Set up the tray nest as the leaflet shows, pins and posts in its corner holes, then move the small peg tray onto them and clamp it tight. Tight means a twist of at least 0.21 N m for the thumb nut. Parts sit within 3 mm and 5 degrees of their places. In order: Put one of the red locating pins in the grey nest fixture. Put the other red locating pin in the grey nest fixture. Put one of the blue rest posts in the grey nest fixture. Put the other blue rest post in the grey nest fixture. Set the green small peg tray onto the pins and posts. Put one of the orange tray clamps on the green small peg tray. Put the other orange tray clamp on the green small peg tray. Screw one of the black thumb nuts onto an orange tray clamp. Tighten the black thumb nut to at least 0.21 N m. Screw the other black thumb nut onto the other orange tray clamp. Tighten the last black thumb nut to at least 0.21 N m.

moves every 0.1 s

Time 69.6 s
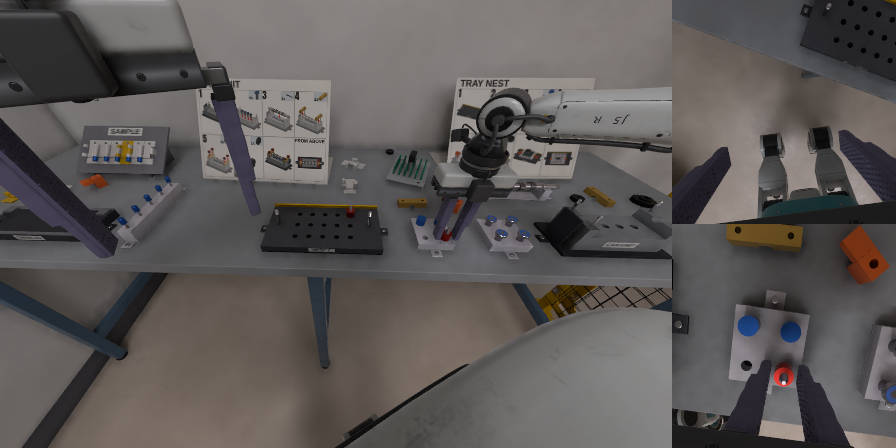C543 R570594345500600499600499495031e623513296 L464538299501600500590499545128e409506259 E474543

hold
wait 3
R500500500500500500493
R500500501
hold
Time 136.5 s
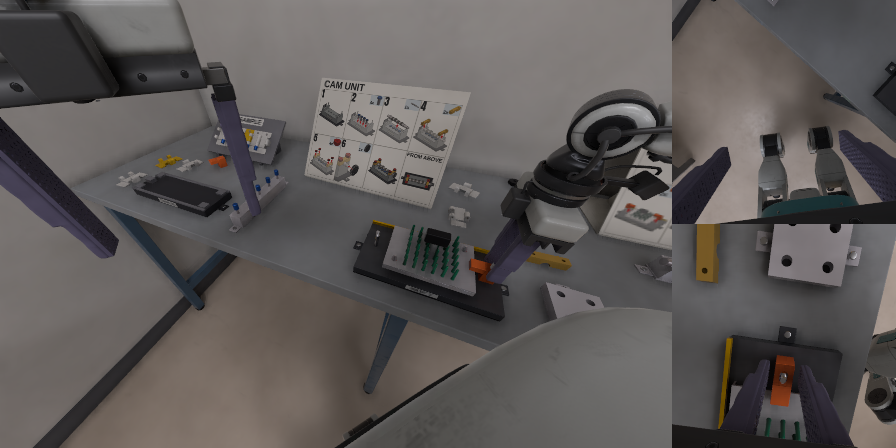C543 R578586316499600500461499408035e631504266 L464538299501600500590499545128e409506259 E474543

R500461501
R499457500
R499459499
R499475499500500500504
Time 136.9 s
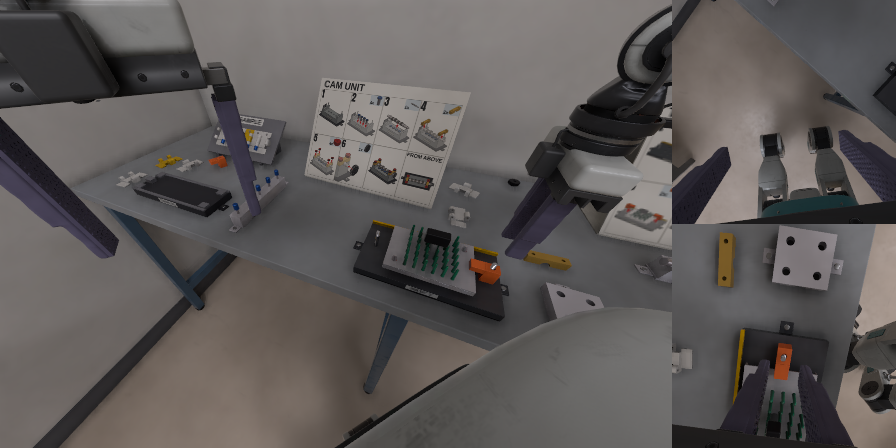C543 R578569316499600500461500408035e630502263 L464538299501600500590499545128e409506259 E474543

R500492500
hold
hold
R500500500500500500497
hold
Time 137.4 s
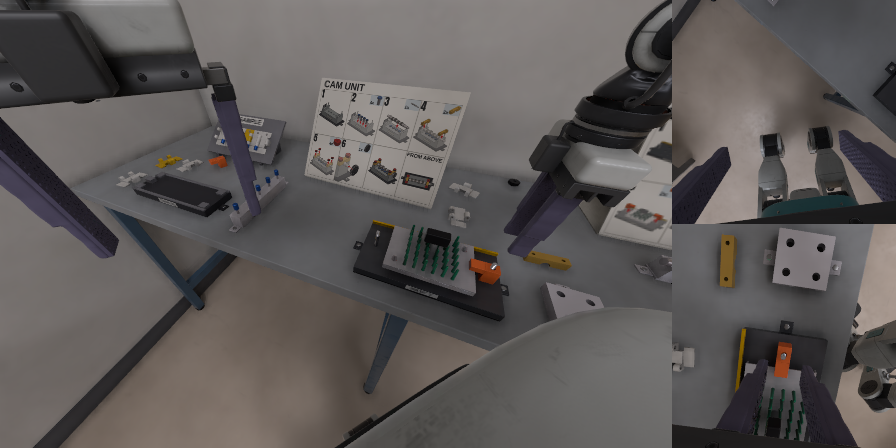C543 R578568316499600500461500408039e630502263 L464538299501600500590499545128e409506259 E474543

hold
R498490503500493500500
R496480506500486500500
R495476508499483500500
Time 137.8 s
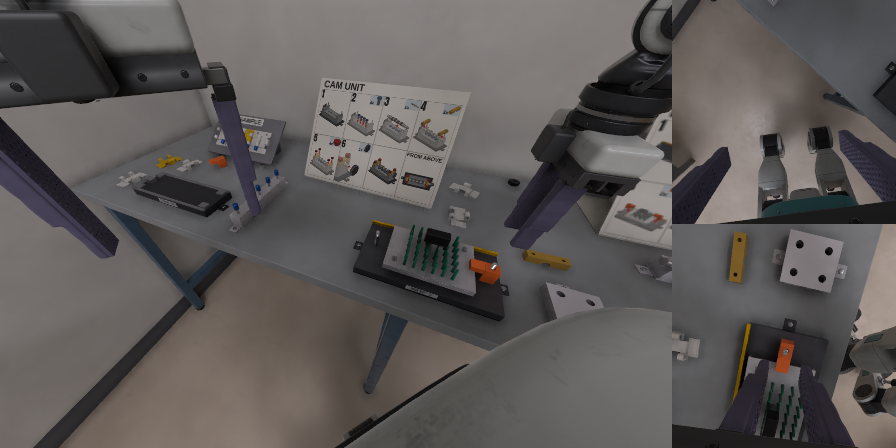C543 R577564317499600500470500404036e630502265 L464538299501600500590499545128e409506259 E474543

R495478507499484500500
R497487504500490500500
hold
hold
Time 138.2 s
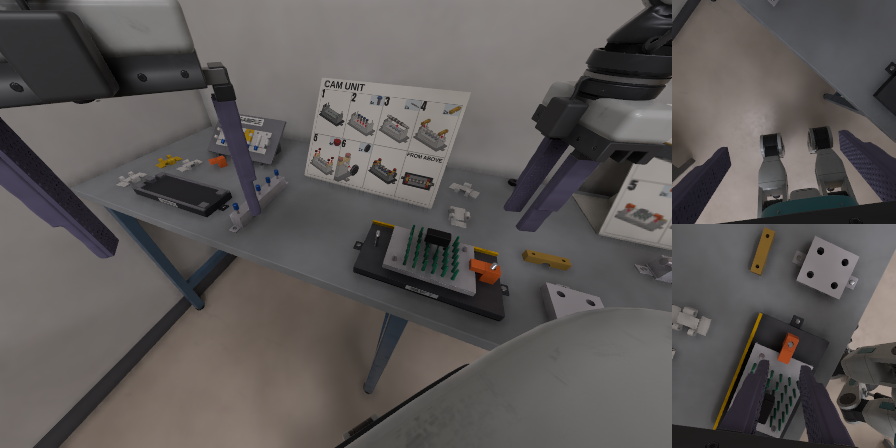C543 R576558319499600500486500401036e630503270 L464538299501600500590499545128e409506259 E474543

R500500500
hold
B504500506
B511500517
B520500529
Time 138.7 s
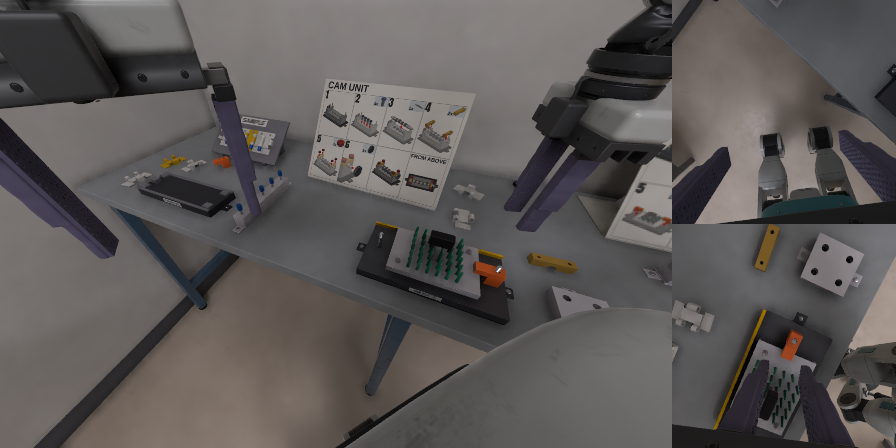C543 R576558319499600500485500401036e629503270 L464538299501600500590499545128e408506260 E474543

R498501502 L498501501 B528501540
B535502551
R498500501 B541502560
B546503566
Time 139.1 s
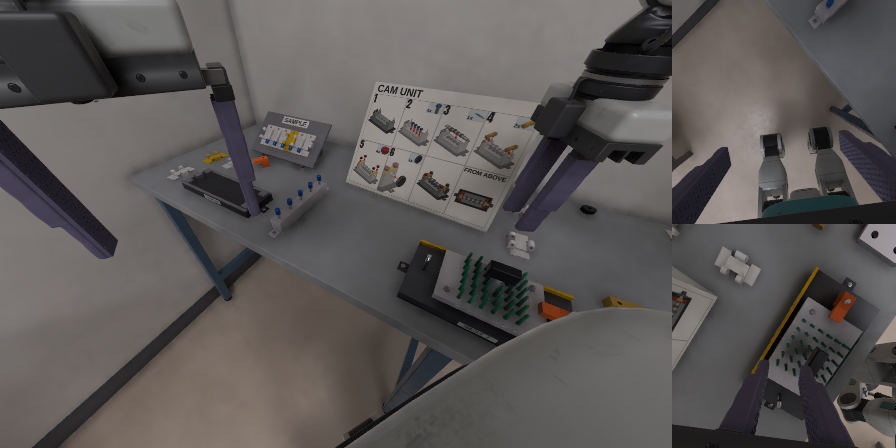C543 R576558319499600500485500401036e630503270 L464538299501600500590499545128e408506259 E474543

B549503571
L499500500 B551504575
B552504577
B552504576
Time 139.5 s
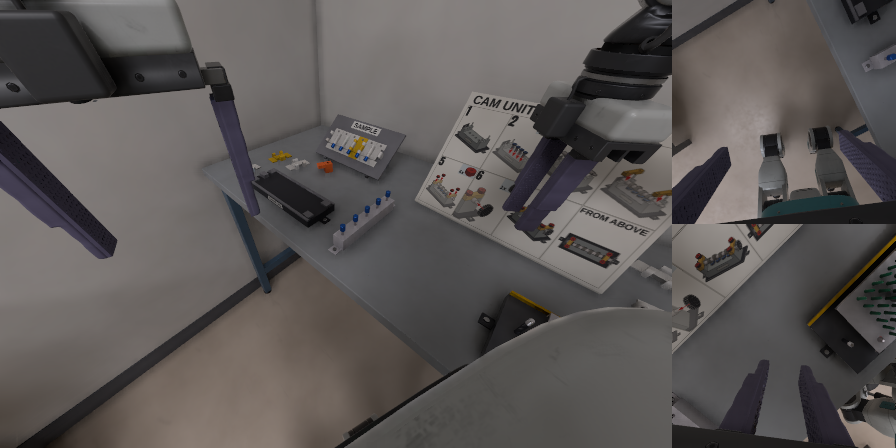C543 R576558319499600499485499401036e629503270 L464538299501600500590499545128e408506259 E474543

B551503573
B547503569
B543503563
B537502555
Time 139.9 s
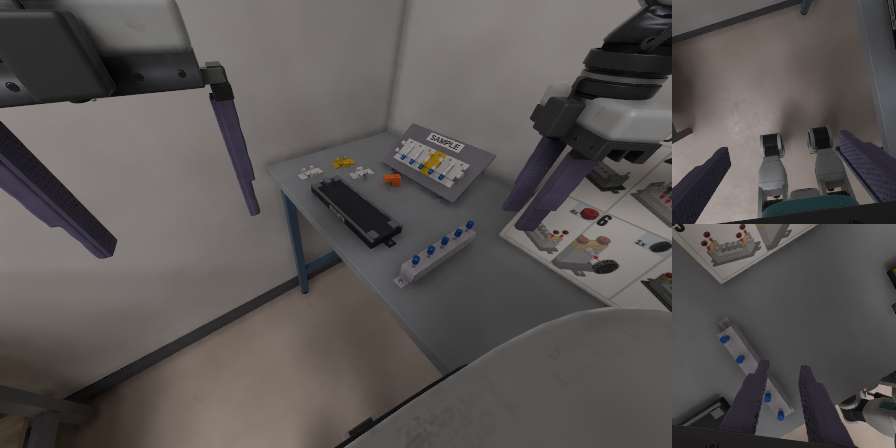C543 R576558319499600499485499401036e630503270 L464538299501600500590499545128e408506259 E474543

B531501545
R501500499 B524501535
B516500523
L501500499 B507500511
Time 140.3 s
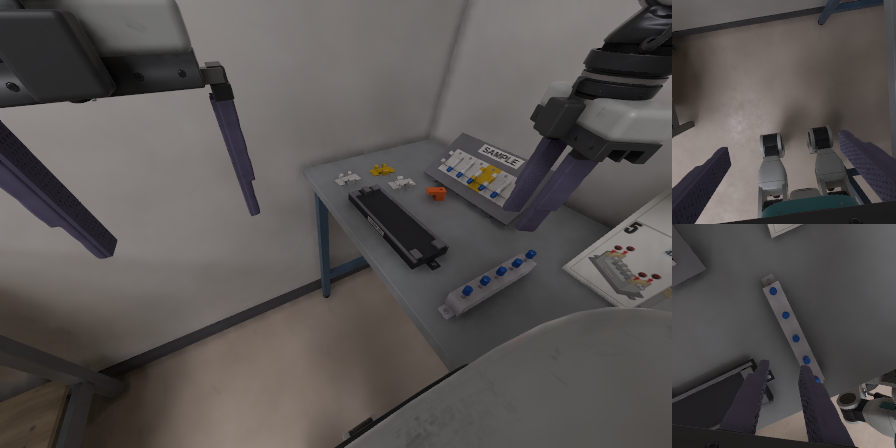C543 R576558319500600499485499401036e630503270 L464538299501600500590499545128e409506259 E474543

R502499499 B507500503
B519500500
B532500499
R498502503 B535500500
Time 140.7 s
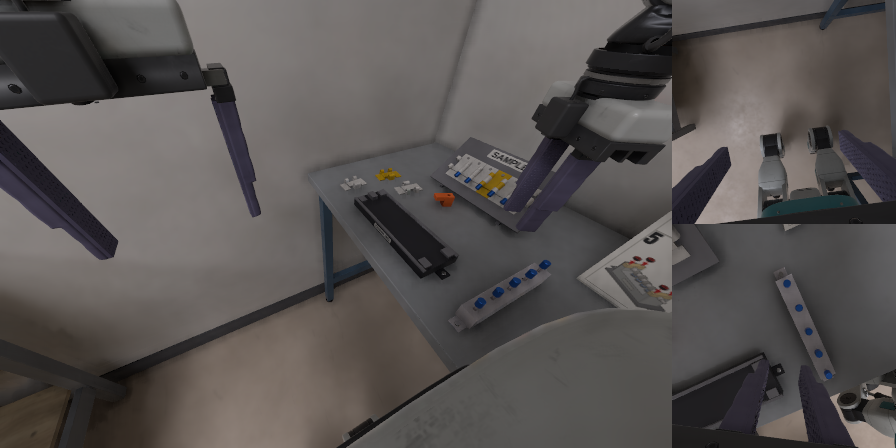C543 R576558319499600500485500401036e630503270 L464538299501600501590499544128e408506260 E474543

B526500500
hold
L502498498
hold
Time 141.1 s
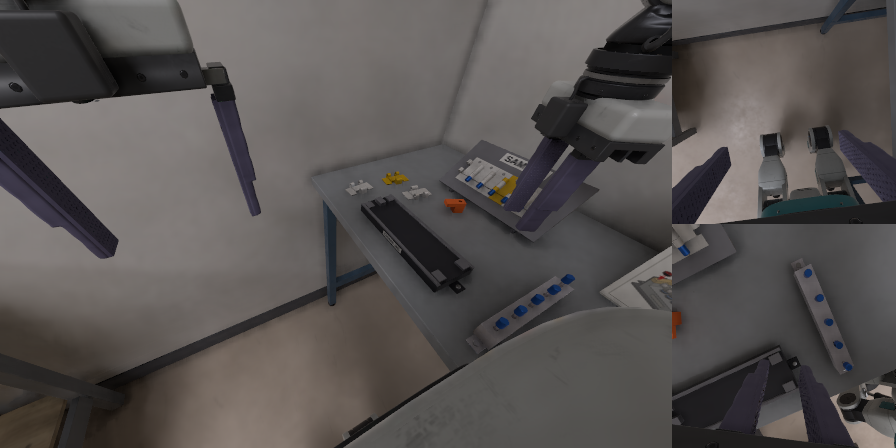C543 R576558319499600499485499401036e630503270 L464538299501600500590499544128e409506259 E474543

hold
L499501501
hold
hold
hold
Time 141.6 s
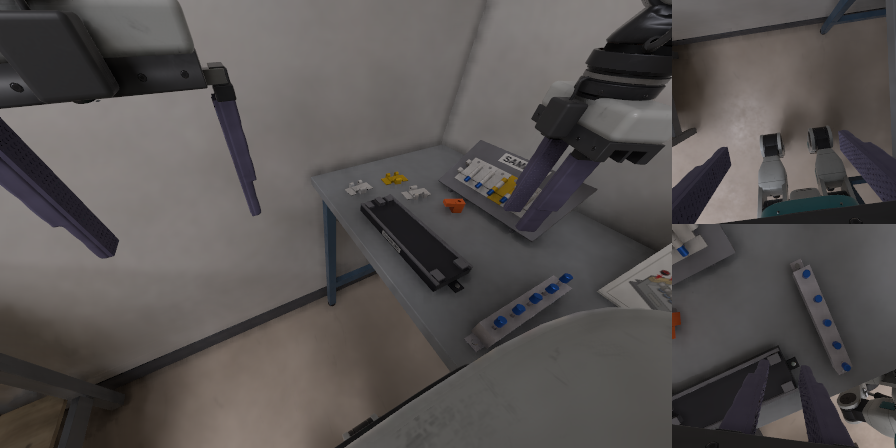C543 R576558319499600500485500401036e630503270 L464538299501600500590499545128e409506259 E474543

R505505518500498500500
R510510536500495500500
R512513544500494500500
R512512544500494500500
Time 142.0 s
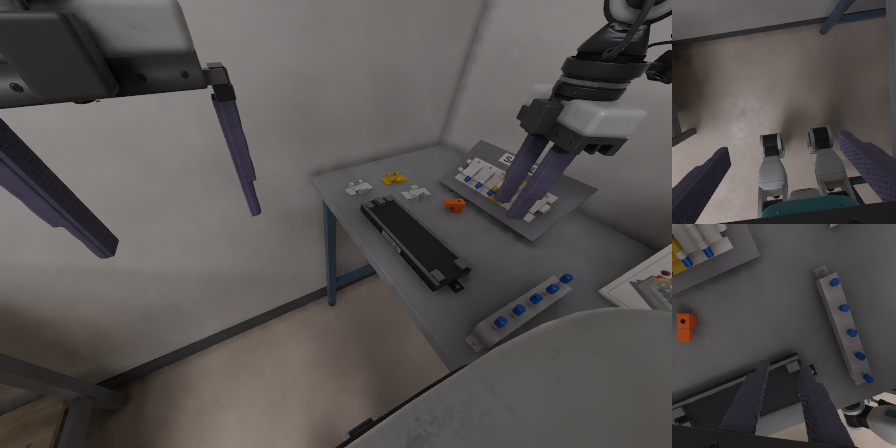C543 R580561331499600499491499400036e629506278 L464538299501600500590499545128e409506259 E474543

R512511543501494500500
R512512544501494499500
R512512544501495499500
R512512544501495500500
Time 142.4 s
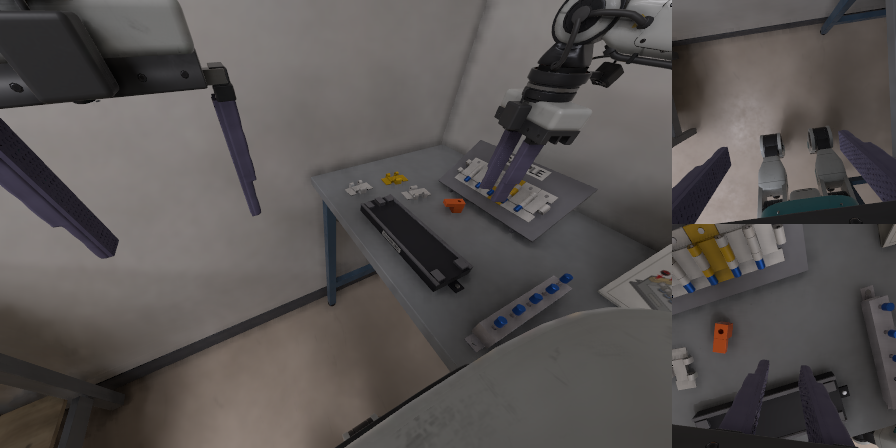C543 R585566350499600498499498400036e624506289 L464538299501600500590499545128e409506259 E474543

R513512544502494500500
R512513543502494500500
R506517536
R500522528
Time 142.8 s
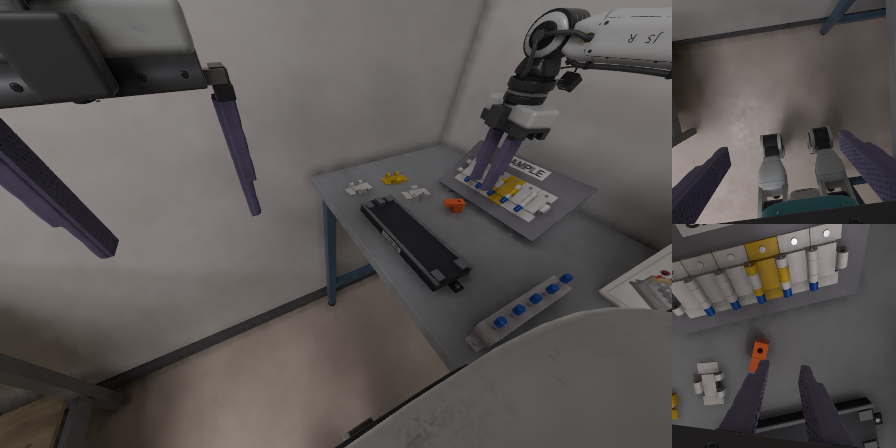C543 R590573367499600498507499400036e616503299 L464538299501600500590499545128e409506259 E474543

R498525524
R498525521
R499524513
R499521505
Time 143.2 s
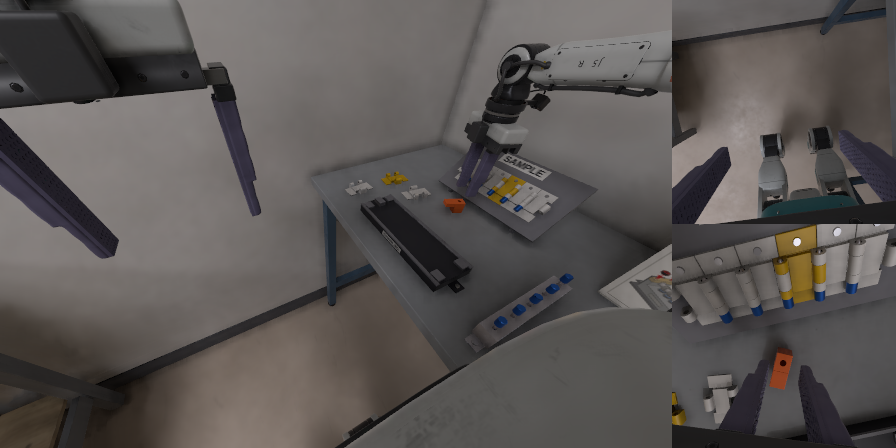C543 R589584375499600499507499400036e611505306 L464538299501600500590499545128e409506259 E474543

R500513501
hold
hold
hold
hold
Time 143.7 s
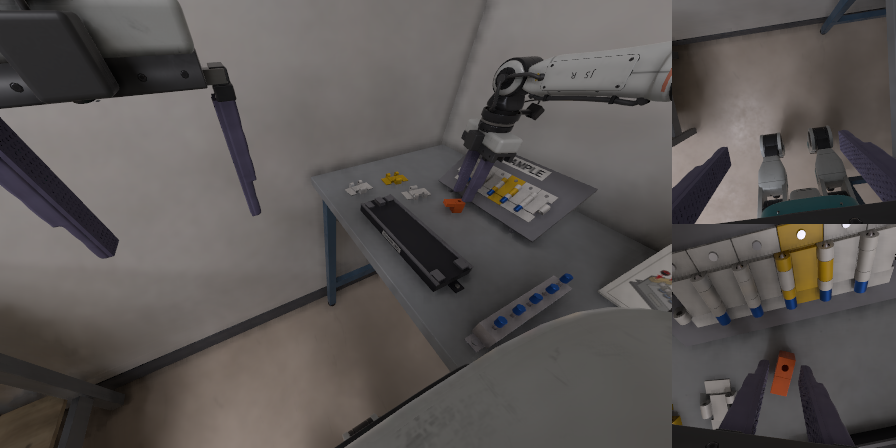C543 R589587376499600500507500400036e611506307 L464538299501600500590499545128e409506259 E474543

hold
R499500501
hold
hold
hold
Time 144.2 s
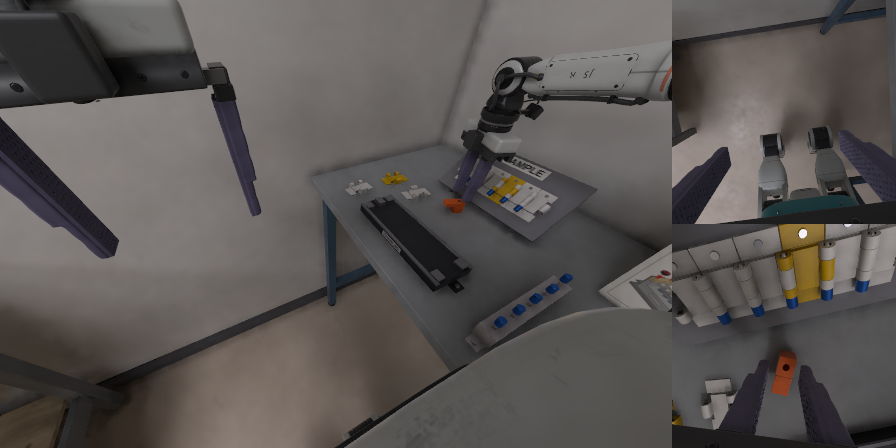C543 R589587376499600500507500400036e611506307 L464538299501600500590499545128e409506259 E474543

R500509499500505500500
R501518498500509500500
R501518498
R500514499500502500500
